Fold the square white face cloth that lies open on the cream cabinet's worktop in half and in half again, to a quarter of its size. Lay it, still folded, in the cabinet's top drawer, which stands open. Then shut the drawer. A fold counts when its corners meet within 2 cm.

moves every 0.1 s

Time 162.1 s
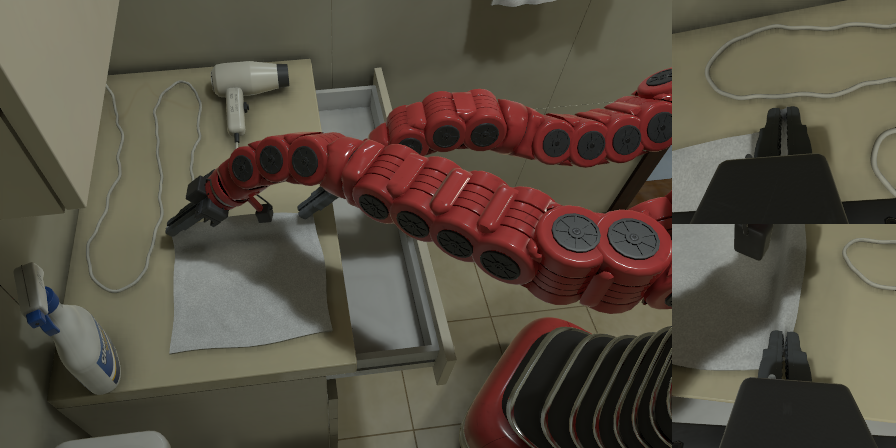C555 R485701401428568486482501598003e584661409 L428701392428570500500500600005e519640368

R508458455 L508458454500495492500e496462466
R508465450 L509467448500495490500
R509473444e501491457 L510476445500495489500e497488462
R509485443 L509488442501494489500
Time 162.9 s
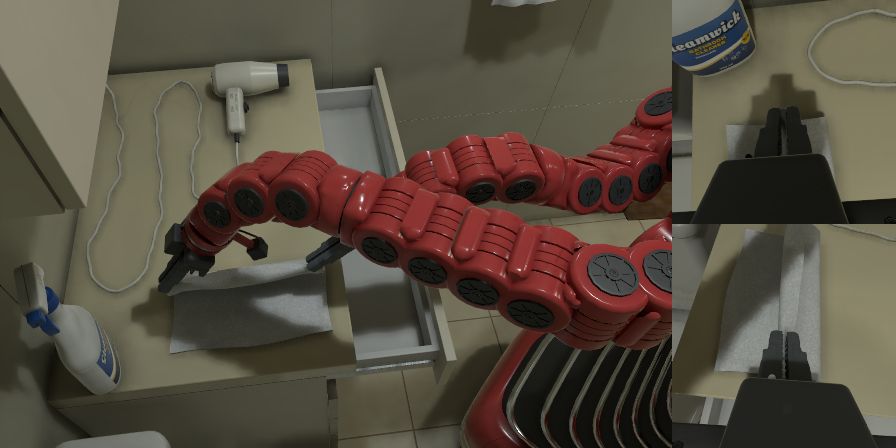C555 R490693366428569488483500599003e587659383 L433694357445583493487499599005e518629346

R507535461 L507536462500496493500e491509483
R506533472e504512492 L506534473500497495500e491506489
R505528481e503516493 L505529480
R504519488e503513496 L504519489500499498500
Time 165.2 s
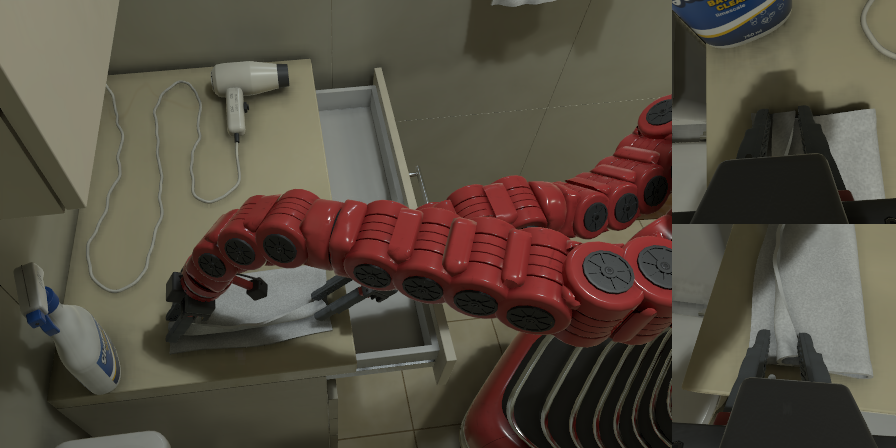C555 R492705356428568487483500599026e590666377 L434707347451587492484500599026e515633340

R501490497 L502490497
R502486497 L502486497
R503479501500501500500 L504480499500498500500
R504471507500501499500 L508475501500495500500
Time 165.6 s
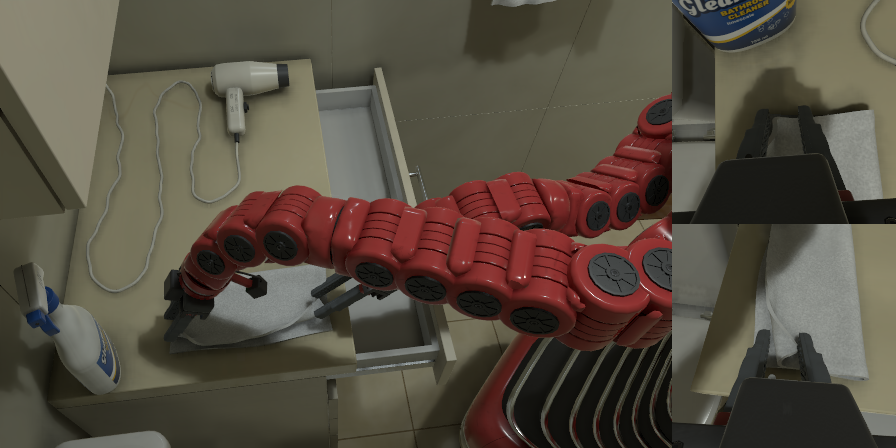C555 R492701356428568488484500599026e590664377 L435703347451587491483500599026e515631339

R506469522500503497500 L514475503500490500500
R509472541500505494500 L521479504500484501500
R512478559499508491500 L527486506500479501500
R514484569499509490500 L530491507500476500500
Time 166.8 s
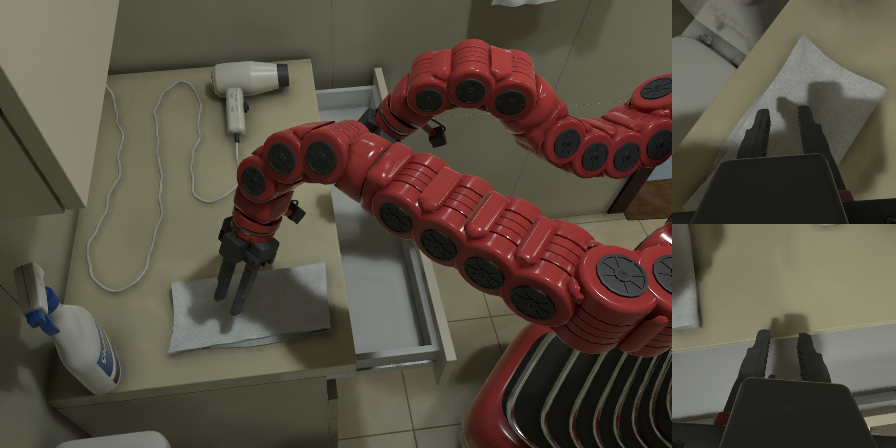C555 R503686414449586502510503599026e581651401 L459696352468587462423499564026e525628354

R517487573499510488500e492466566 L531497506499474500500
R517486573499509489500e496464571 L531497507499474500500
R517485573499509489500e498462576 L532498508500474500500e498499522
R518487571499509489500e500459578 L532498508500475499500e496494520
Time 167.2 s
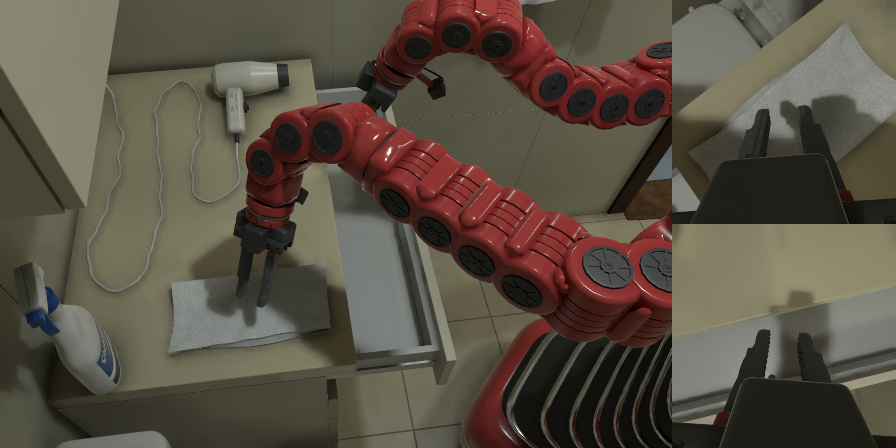C555 R507682436461592507521502598026e579640421 L468696355479587455409499541026e525629360

R517488565499508490500e502459572 L532497508500475500500e496490520
R515490555499507492500e502462560 L532497509499475499500e495490519
R512492539499505495500e502473542 L534498509499474499500e494490519
R508495522e500485523 L533497509500474499500e495490516
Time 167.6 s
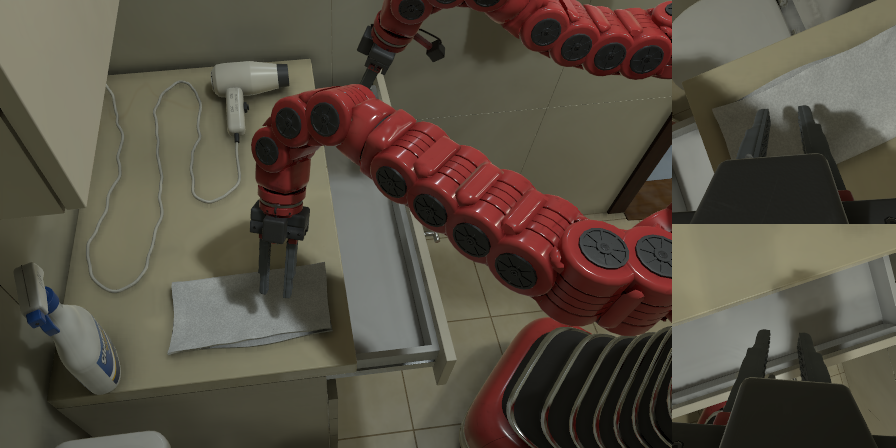C555 R511679453470595509528500596026e579628441 L478695358492587451401500515026e525626365

R505497509e500493511 L533498510500475500500e496489515
L533500509500475500500e496492512
L529508508500479500500e496494511
L522517506500485500500e496500510
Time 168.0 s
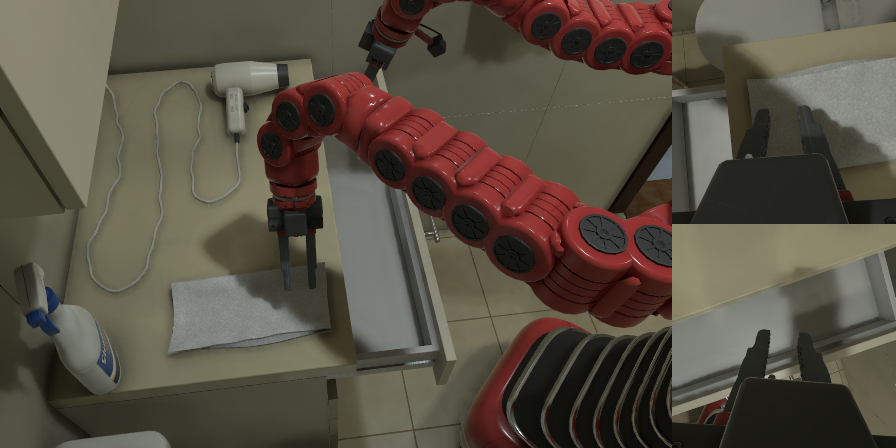C555 R512679454470595509529500596026e579627443 L487696361504587450401499490026e524623368

L513518504500491500500
L507513502
hold
hold
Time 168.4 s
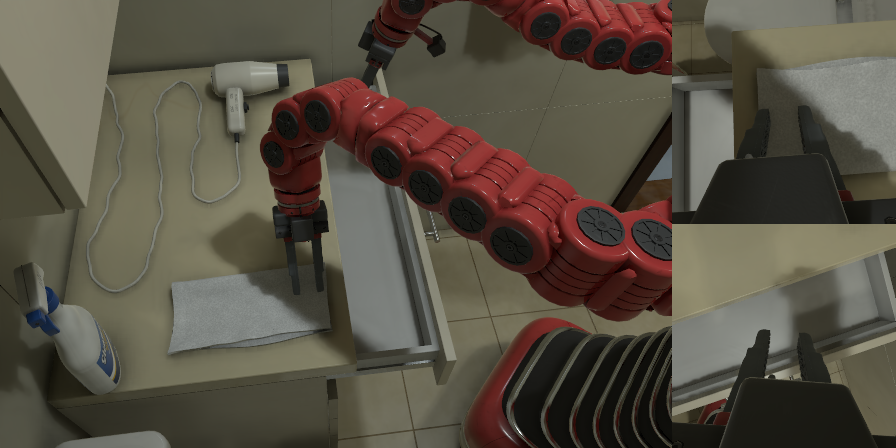C555 R511679454470595509529500596026e579627443 L489701361508587451401500484026e523624370

L501499500500500500500
hold
L501498500
hold
L502498500500500500514
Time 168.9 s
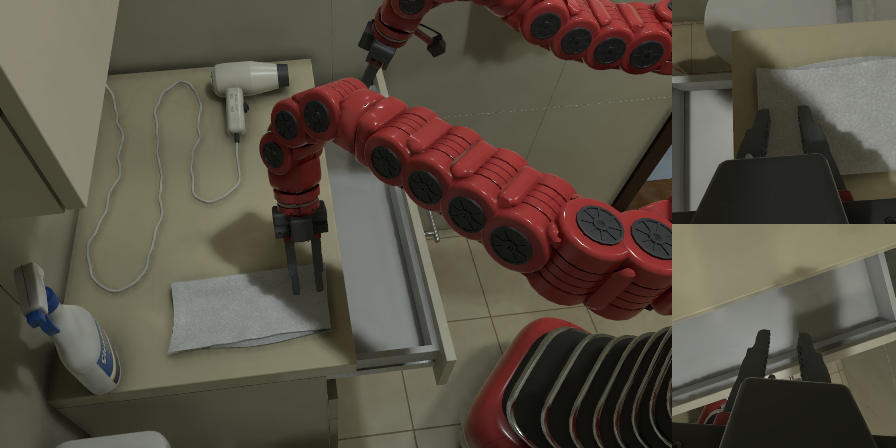C555 R511679454470595509529500596026e579627443 L489701361508587451401500484026e523624370

L502504500
L502513501
L502518501500501500500
L503519502
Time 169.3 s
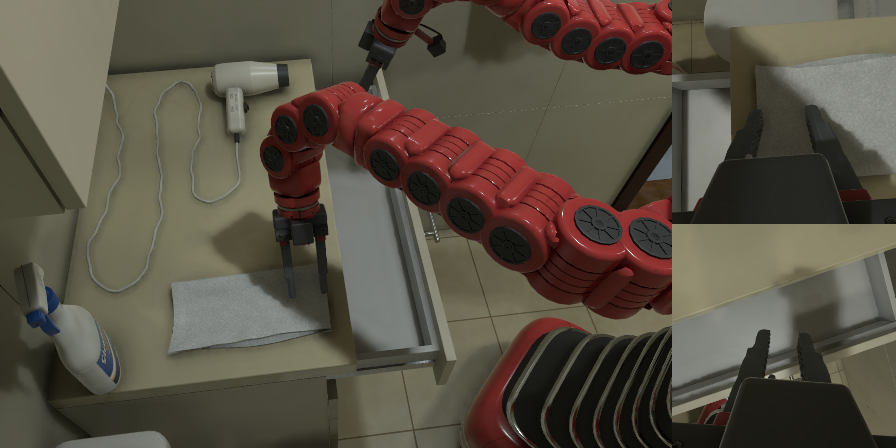C555 R511679454470595509529500596026e579627443 L489703361508587451401500484040e523626370

L503516501
L503513501
L502509501
L501505501
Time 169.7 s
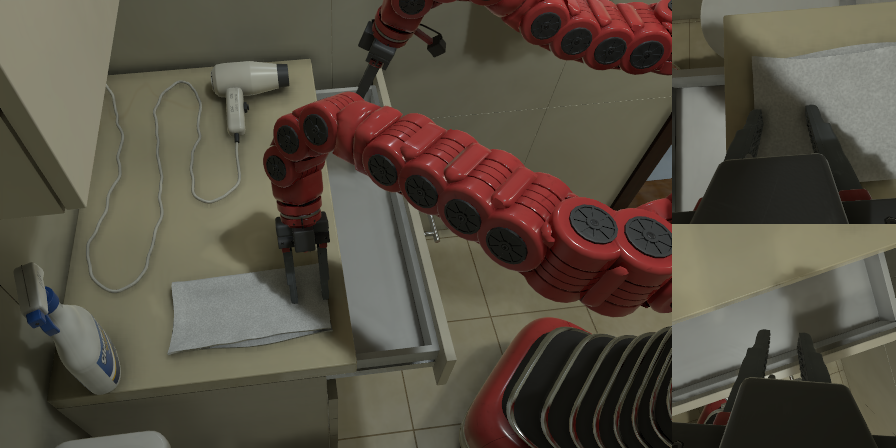C555 R511679454470595509529500596026e579627443 L490709362508586450401500485040e522628371

L501502501
hold
hold
L501501501501500500490
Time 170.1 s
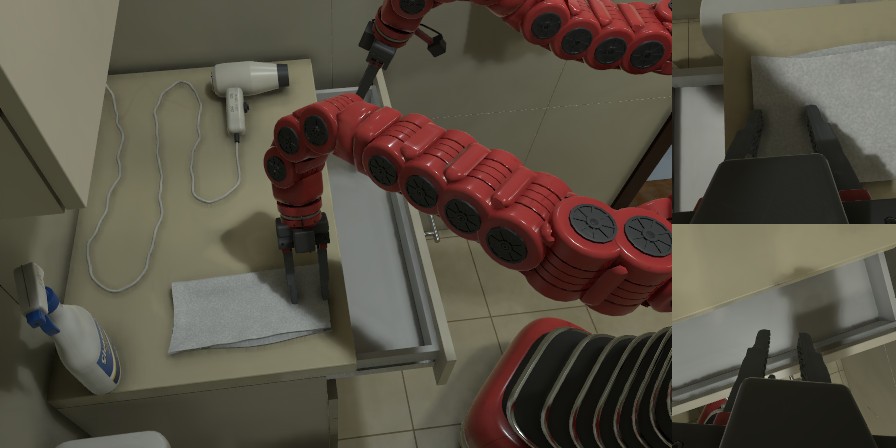C555 R512679454470595509529500596026e579627443 L490709362508586450401500485040e522629372

L501501501501500500490
L501501501501500500490
L501501500500500500490
L501501500500501500490
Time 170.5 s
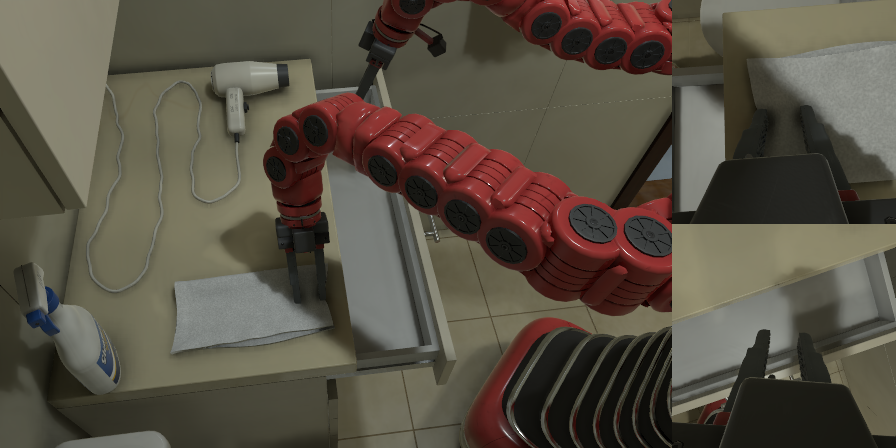C555 R512679454470595509529500596026e579627443 L490709362508587451401500485030e522629372

L501501500500501500490
hold
hold
hold
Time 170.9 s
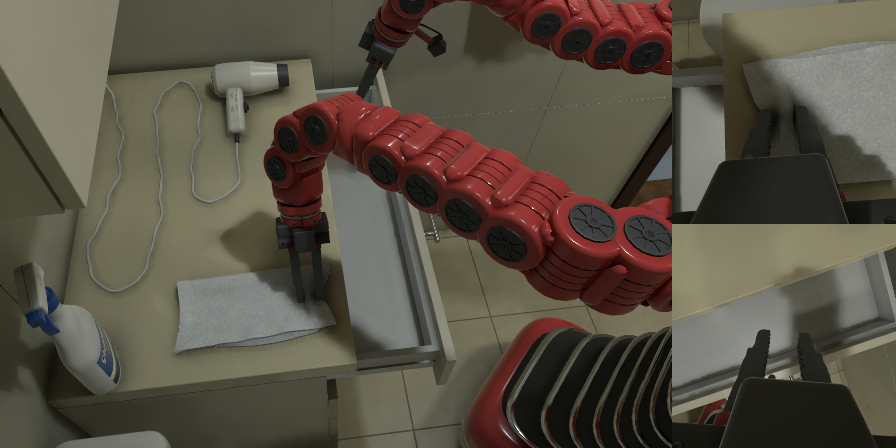C555 R512679454470595509529500596026e579627443 L490709362508586450401500485021e522629372

L501501500501500501490
L501501500501500501490
L501501500501500500494
L501501500500500500494
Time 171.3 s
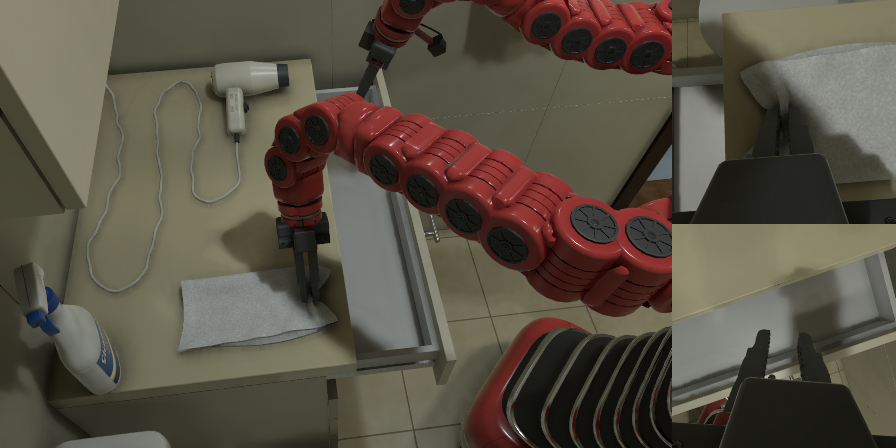C555 R512679454470595509529500596026e579627443 L490709362507587450401500485008e523629371

hold
hold
hold
L495487500501501501500
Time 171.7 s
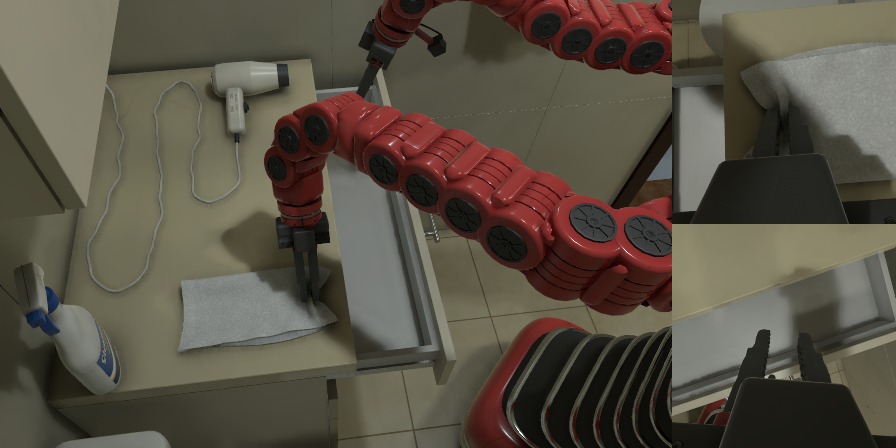C555 R512679454470595509529500596026e579627443 L490709362507586450401500485008e522629372

L488473499501502503500
L475459497502505505500
L466454495502507507500
L454457493502509509500
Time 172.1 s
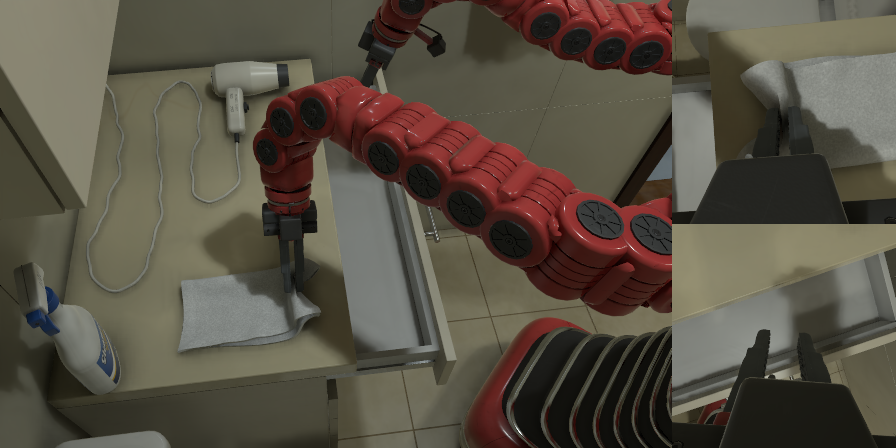C555 R511679454470595509529500596026e579627443 L482698361500587452401495490008e522622370

L446465492502510510500
Re499500501 L441483493502511512500e486504499
L439500493502511512500e485518498
L446519493501510511500
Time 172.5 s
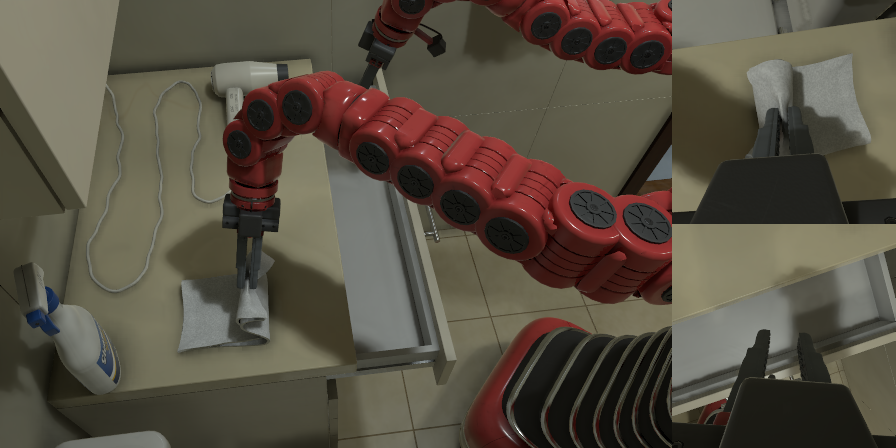C555 R511679454470595509529500596026e579627443 L465693359487588454401485499008e518620369

L454529493501509510500
L468532496500507508500
L479528497500506507500
L489518499
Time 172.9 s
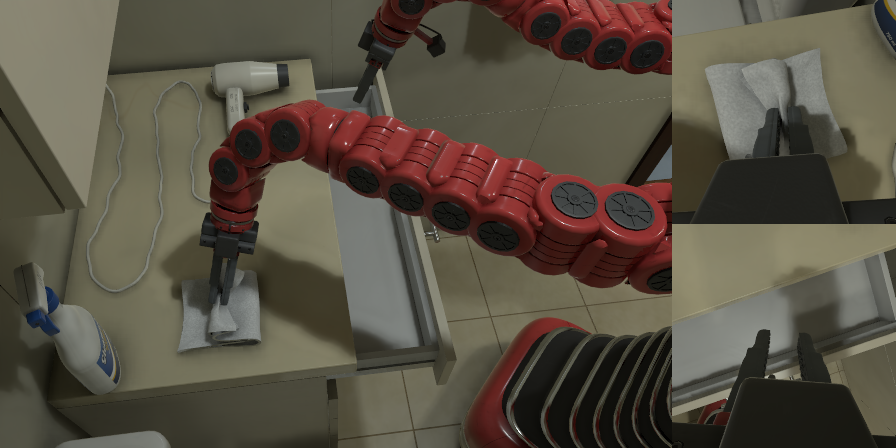C555 R511679454470595509529500596026e580627443 L452703357476587456403477507008e515629370

L496510499
hold
hold
hold
hold
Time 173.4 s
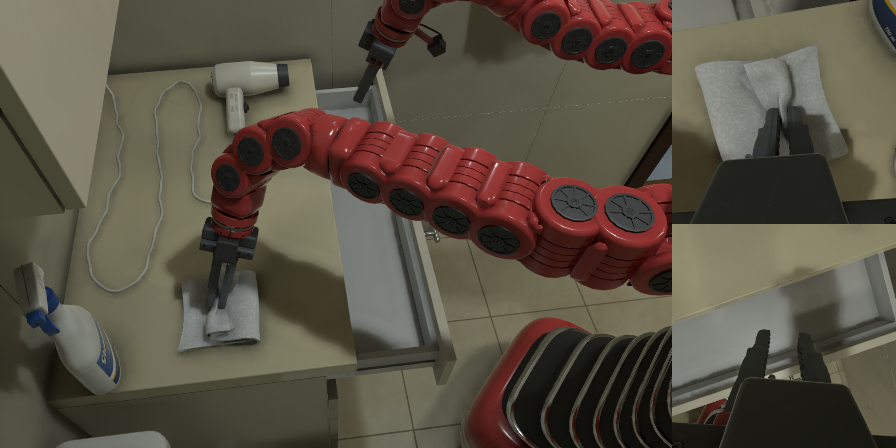C555 R511679454470595509529500596026e580627443 L451704357474586456403475508007e515632370

L499499500
L497499499
hold
hold
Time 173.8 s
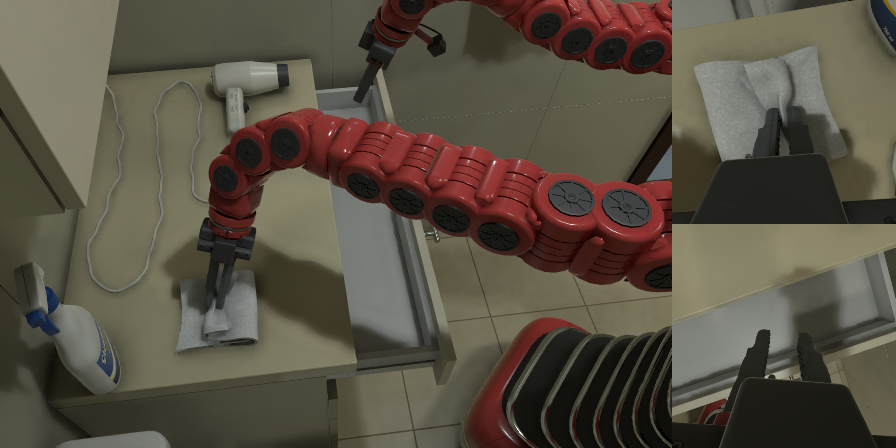C555 R511679454470595509529500596026e579627443 L450705357474586456403475508007e514633371

hold
hold
hold
hold
L501498500500500500521
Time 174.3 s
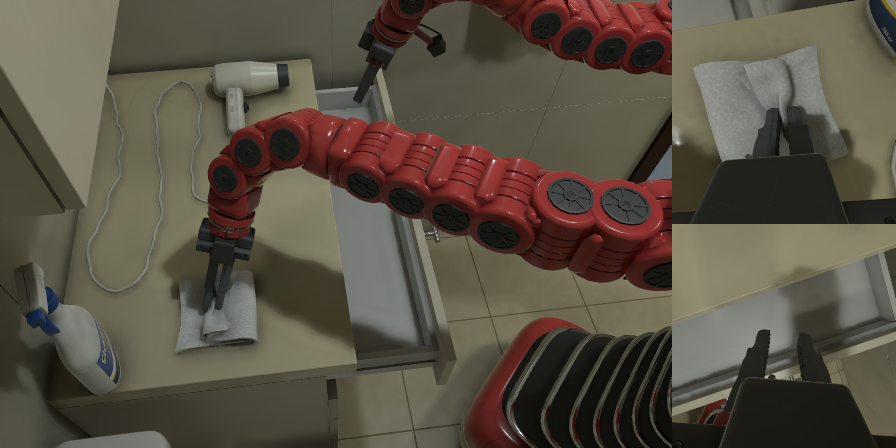C555 R511679454470595509529500596026e579627443 L450705357474586456403475508007e514633371

L500496499
L499493500
L499489499
L499484499e499485509
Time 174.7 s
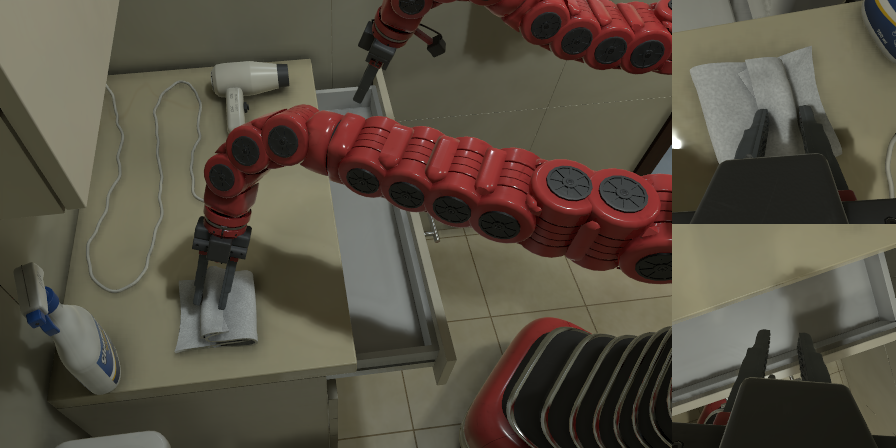C555 R511679454470595509529500596026e579627443 L449703357474586457403476508029e514632373

L500481499500500500497e499484506
Re498500503 L502483499500500500490e500488504
Le501499502
L502493499500500500509
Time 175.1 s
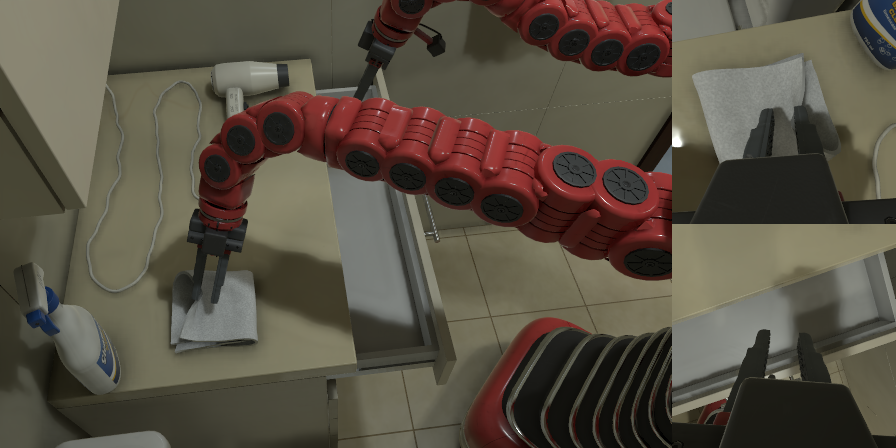C555 R511679454470595509529500596026e579627443 L448698357474586457403476508019e513626375

Le500510501
L503500499
hold
L503497500
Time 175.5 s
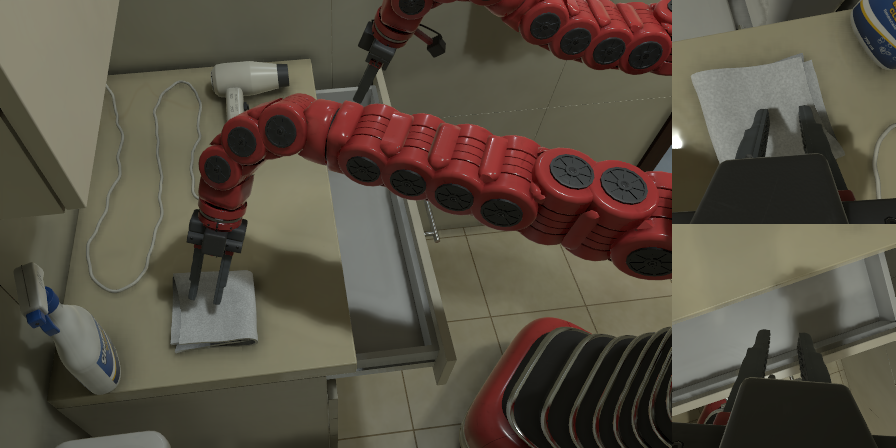C555 R511679454470595509529500596026e580627443 L448699356475587457403476508028e514629375

hold
hold
hold
hold
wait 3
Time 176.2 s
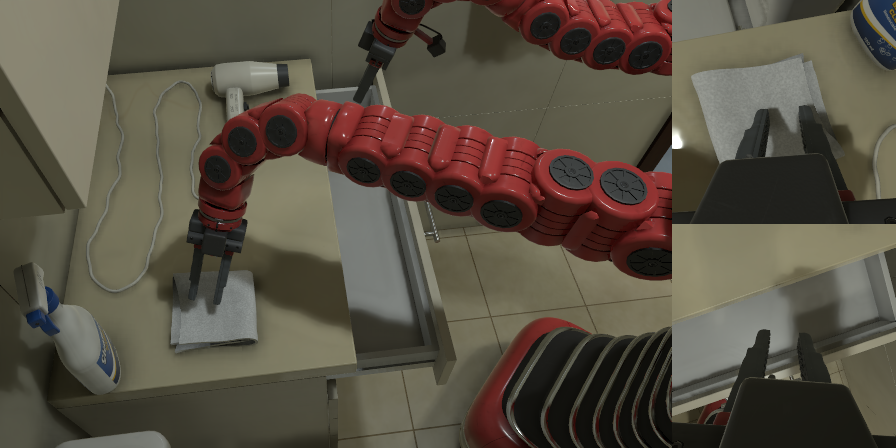C555 R511679454470595509529500596026e580627443 L448699356475586457403476508028e514629375

Le499498500
Le499498500
L503497498e499499500
L503496499e500502501
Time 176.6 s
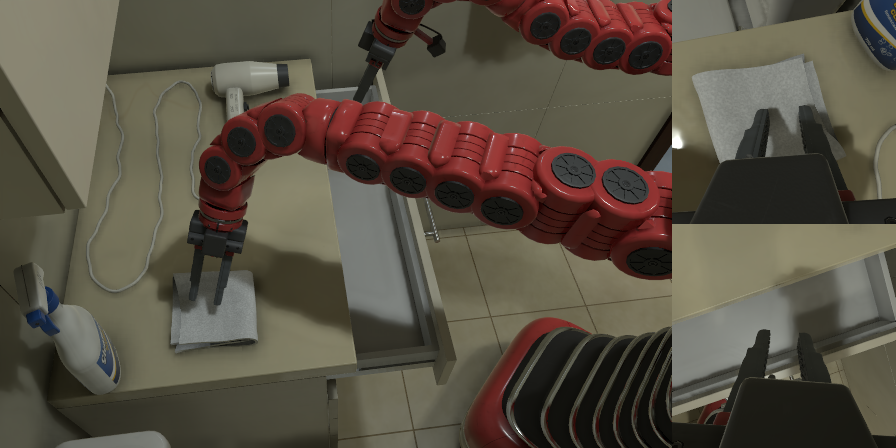C555 R511679454470595509529500596026e580627443 L448699356475586457403476508028e513628375

Le500504501
hold
hold
R501495501e497497500 L503495499e501501500
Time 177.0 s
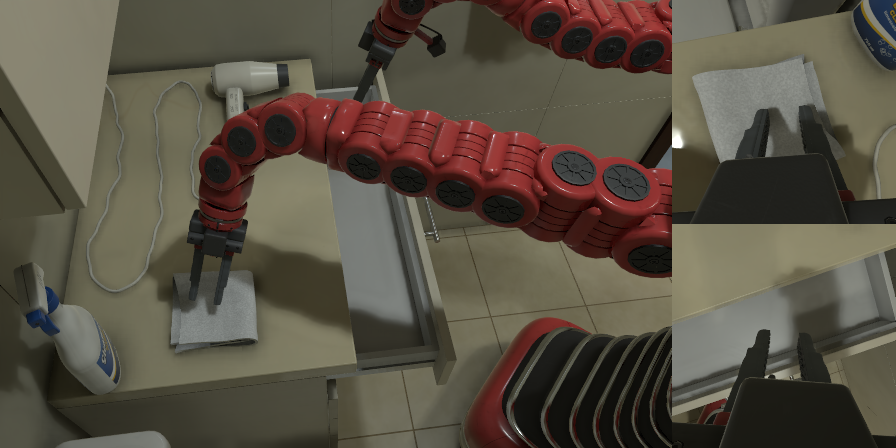C555 R511679454470595509529500596026e580627443 L448699356475586457403476508028e513627375

R501489501e497490500 L503488499e501495500
R501481500e497482500 L503480499e501486500
R502473499e498474501 L503472499e501478501
R502466499e497469502 L503465499e500467501
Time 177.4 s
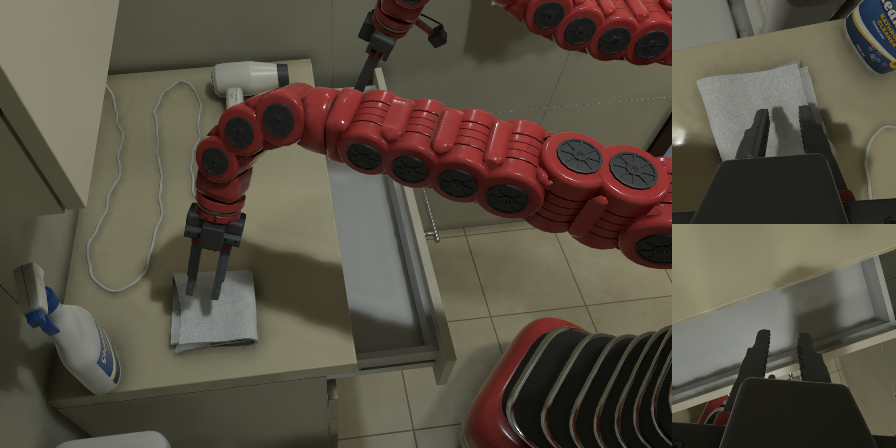C555 R511673454470595509529500596026e579622443 L448693356475586457403476508028e513623375

R502469500e498471502 L503467500e500471501
R502470500e497472502 L503469500e500474501
R502473500e498473501 L504473500e501481500
R501470500e498470501 L503470500e501479500
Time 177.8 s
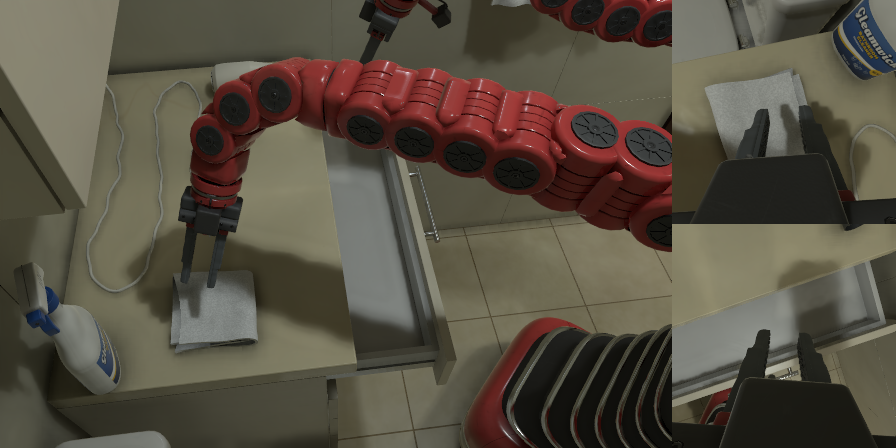C555 R511665454470595509529500596026e579613443 L448685356474586457403475508028e513612375

R501471500e498471501 L503470500e501480500
R502471500e498471502 L503470499e501479500
R502470500e498471501 L503470499e501479500
R502470500e498470501 L503470499e501478501
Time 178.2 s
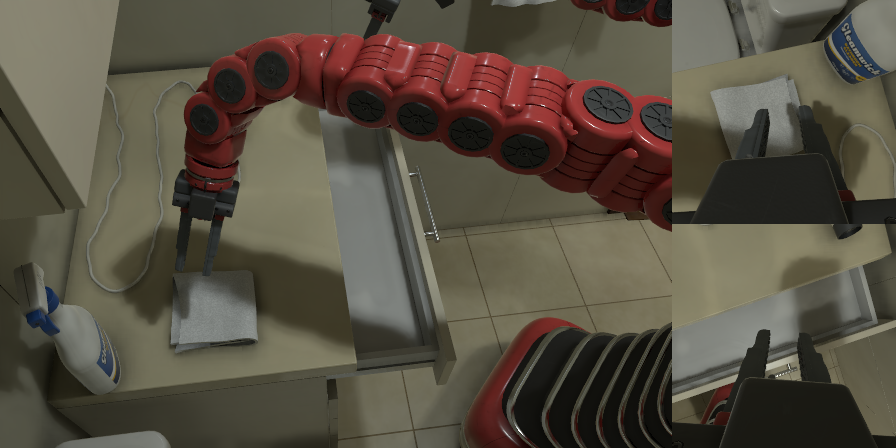C555 R511655454470595509529500596026e579604443 L448675356475586457403476508028e513603375

R502469500e498470501 L503468500e501478501
R502469500e498469502 L503468499e501477501
R502470500e498470502 L503469500e501480500
R502475500e498473502 L503475499e501488500
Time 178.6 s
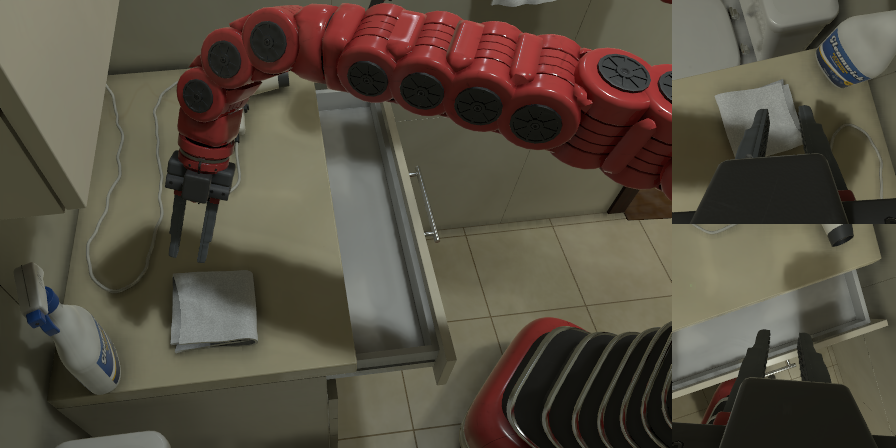C555 R511646454470595509529500596026e579595443 L448665356475586457403476508028e513593375

R502483500 L503483500e500497500
L503491499e500504500
hold
R501498500
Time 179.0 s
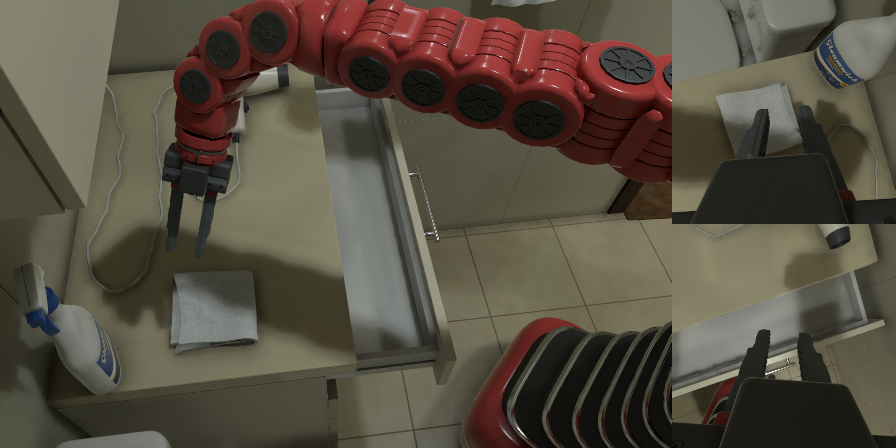C555 R511643454470595509529500596026e580591443 L448663356475587457403476508028e513591375

hold
hold
hold
Re499499502 L507507499503499501514e500489503
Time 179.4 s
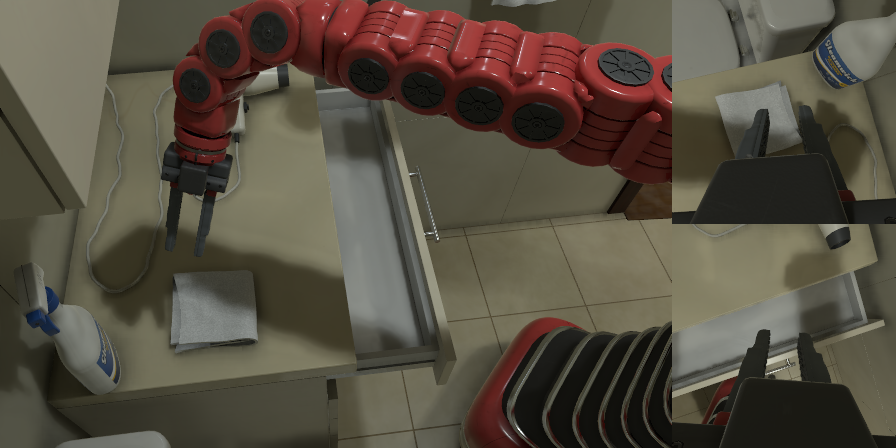C555 R511643454470595509529500596026e579591443 L448662356474586457403476508028e514592375

Re499499501 L512517500507498500500e501483501
Re498499502 L519530503513497500500e501481495
L524539506518496500500e501490484
R502498500 L526547507521494500500e498497476
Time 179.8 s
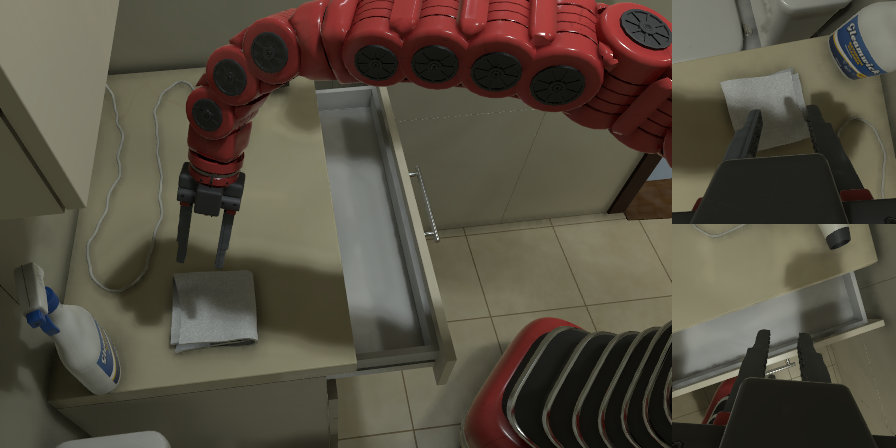C555 R511643454470595509529500596026e579591443 L453672357475591467403474502042e514586373

L527550507523494500500e500505472
L526551507523494499500e501516472
R502499500 L526552506523494500500e507528474
R502499500 L522549505519495500500e508535480
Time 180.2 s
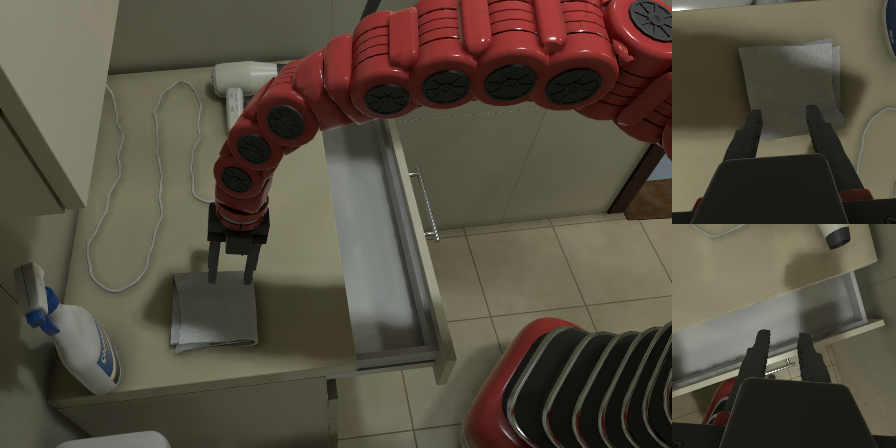C555 R511643454470595509529500596026e579591443 L461689359478597489403477489042e514589365

L515542503513496500500e506536488
L508529501
L504516499
hold
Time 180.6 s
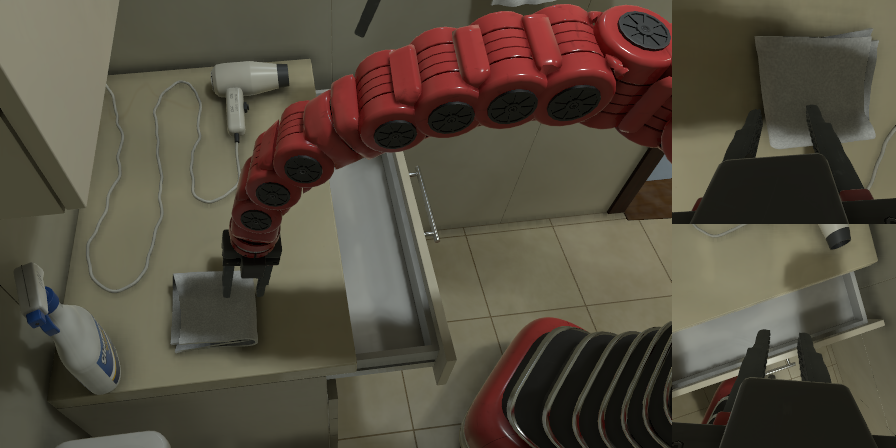C555 R511643454470595509529500596026e579591443 L463699359478598496404478485042e516598362

R502499500 L501500500501500501500
hold
L502498500
hold
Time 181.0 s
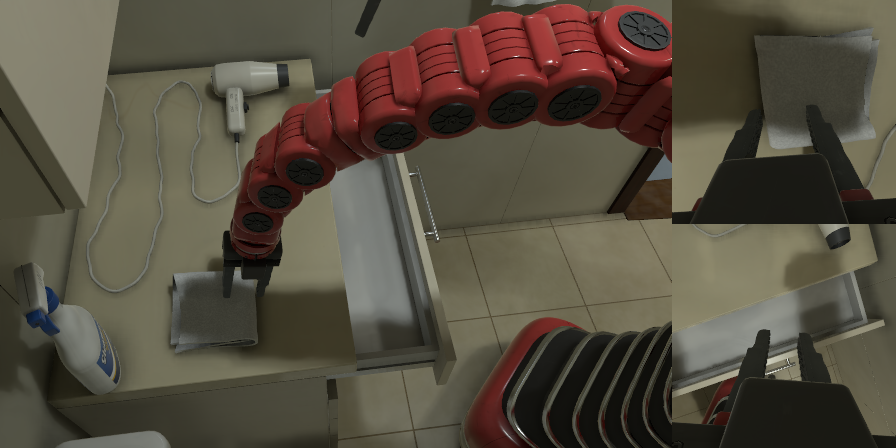C555 R511643454470595509529500596026e579591443 L463699359477597497404477484042e516598361

hold
L501508500500501500500
L501517499500502500500
L501523499
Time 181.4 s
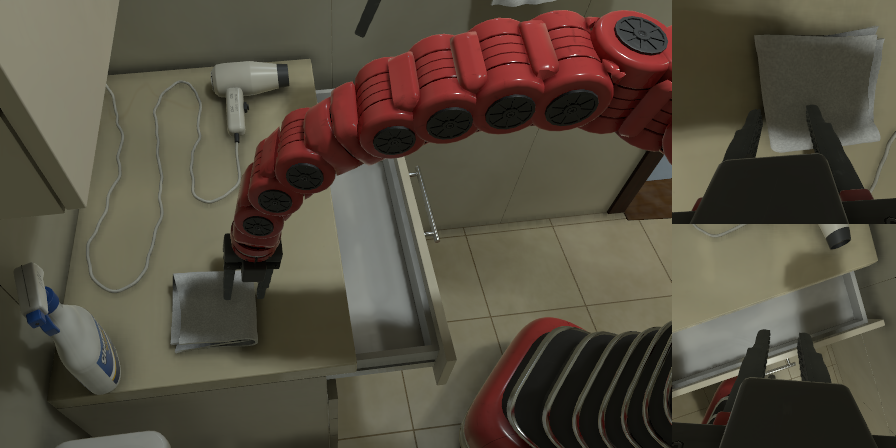C555 R511643454470595509529500596026e579591443 L463702359478597497404478485042e516600361

L502522499500502500500
L501517500
L502514500500502501500
hold
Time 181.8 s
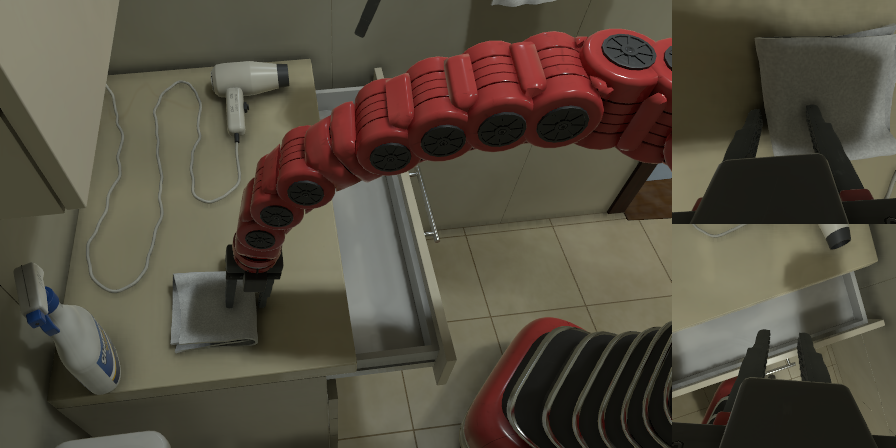C555 R511643454470595509529500596026e579591443 L463708359478597497403478487042e516607361

L503505500
L502501500
hold
hold
L501499500500500500460
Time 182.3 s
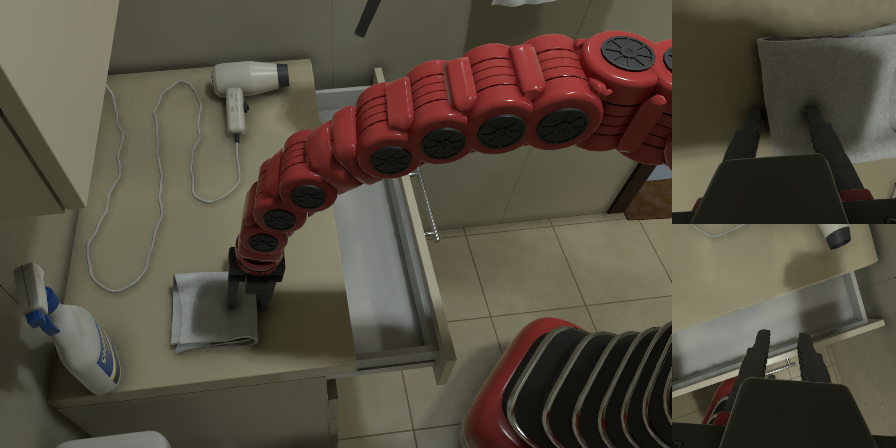C555 R511643454470595509529500596026e579591443 L463710359477597497403477488042e516608361

L501499500500500500460
L501499500500500500460
L501499500500500500461
hold
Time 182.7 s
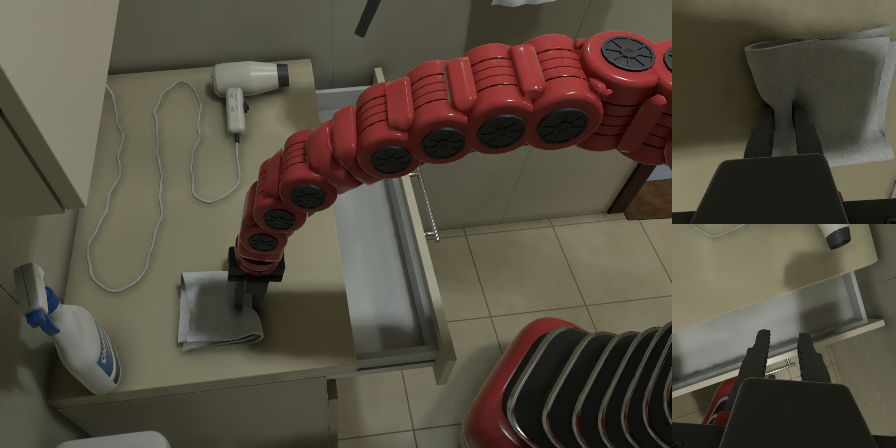C555 R511643454470595509529500596026e579591443 L463709359477597497403477488012e516608361

hold
hold
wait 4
Le503510504
Le507513505
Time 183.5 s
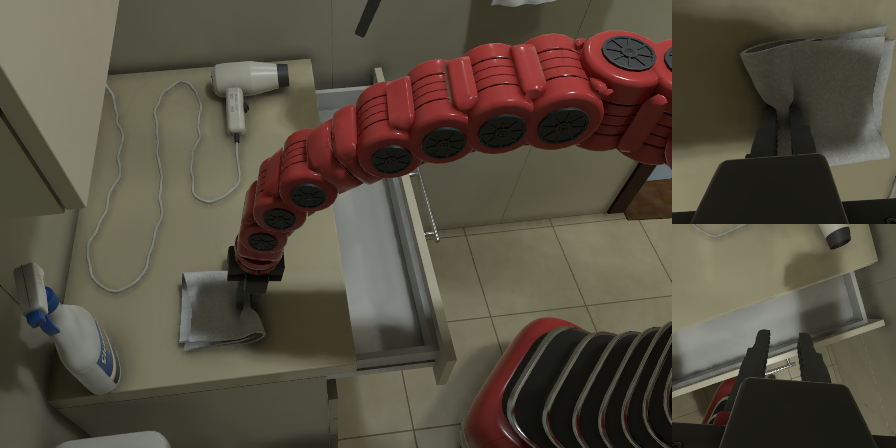C555 R511643454470595509529500596026e579591443 L463709359477597497403477488010e516608361

Le509517507
Le510518507
Le511519506
L502501499e511522506
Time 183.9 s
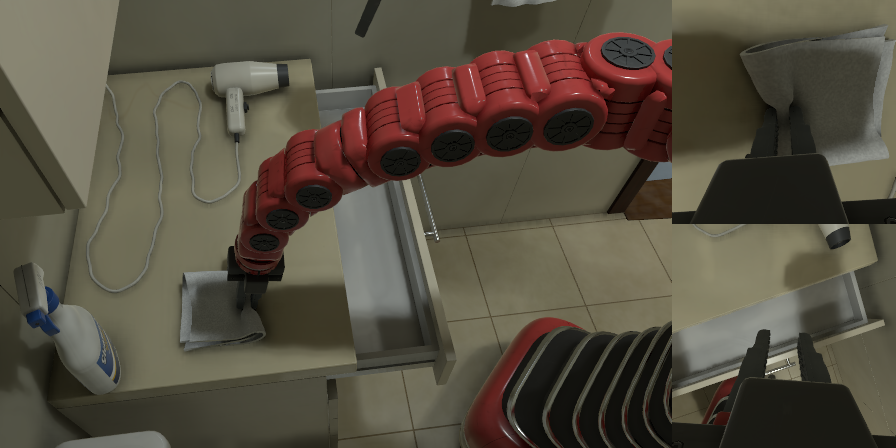C555 R511643454470595509529500596026e579591443 L463709359477597498403477488010e519612363

Le513522504
Le511526503
Le512527500
L501501499e510527497
